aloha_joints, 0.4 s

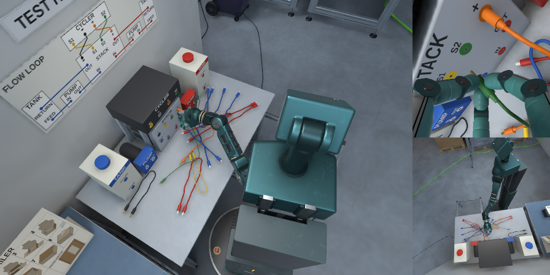R joints -43 18 102 49 -48 140, 403 469 995, 14 69 -71, -17 -69 -70, 7, tips 0 -11 150, 12 7 151, -10 6 151. Torso joints 692. Base. Camera -247 103 2055, 47 18 -86, 25 -97 -6
[-0.753, 0.308, 1.779, 0.856, -0.837, 2.442, 0.05, 0.000, -0.011, 0.150, 0.012, 0.007, 0.151, -0.010, 0.006, 0.151, 0.692, 0.000, 0.000, 0.000]

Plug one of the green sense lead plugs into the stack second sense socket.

[-0.782, 0.347, 1.650, 0.859, -0.747, 2.399, 0.08, 0.000, -0.010, 0.149, -0.017, 0.000, 0.131, 0.020, -0.001, 0.130, 0.692, 0.000, 0.000, 0.000]
